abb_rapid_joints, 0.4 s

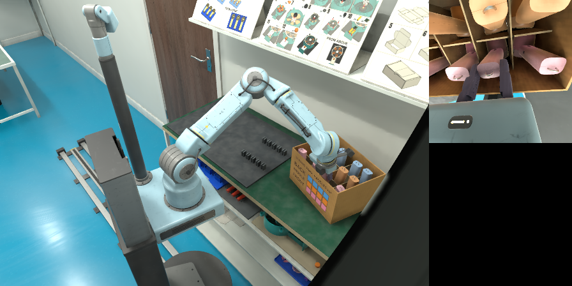R joints -10 57 -63 102 58 67 76, 567 -249 162, 28 -1 -96, 1 -100 1, 35. Torso joints 588. Base. Camera -178 -881 1085, 32 71 -63, 89 -46 -7
MoveAbsJ [-10.1,56.7,-62.8,102.3,58.5,67.2,76.2], vmax, fine, tool0;
g_MoveTo 35.0;
Set_torso [587.7];
Set_base [0.0,0.0,0.0];

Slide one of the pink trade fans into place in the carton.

MoveAbsJ [-11.2,57.0,-63.4,102.5,58.4,66.4,77.1], vmax, fine, tool0;
g_MoveTo 0.0;
